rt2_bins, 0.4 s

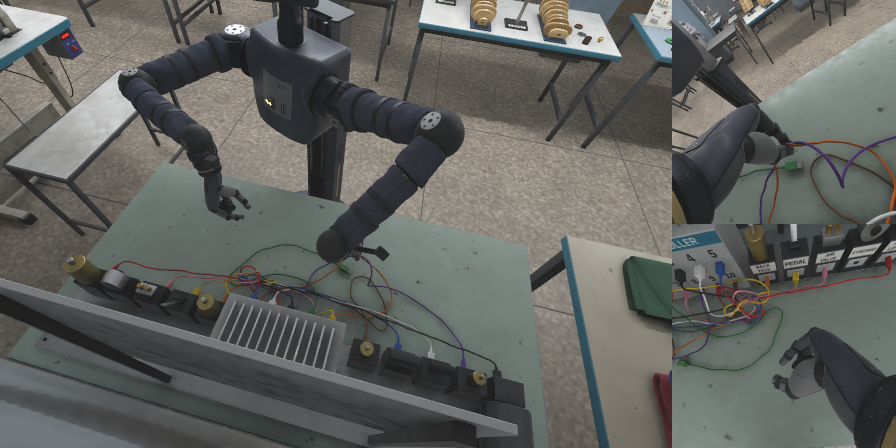R 419 157 133, -49 48 -72, 84 4 -54, 8, tips 15 30 124, 15 63 125, 6 43 75, -10 40 66, -21 39 59. L 288 470 89, -8 16 -98, 91 42 0, 0, tips 16 -40 126, 18 -51 126, 7 -44 65, -10 -42 58, -21 -41 52. Base. Camera 684 677 862, -46 -34 -82, -65 76 5

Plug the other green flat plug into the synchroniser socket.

0 122 141 121 121 97 166 235 128 128 128 128 128 128 128 128 128 128 128 128 128 128 128 128 128 128 128 128 128 254 128 128 128 128 128 128 128 128 128 128 128 128 128 128 128 128 128 128
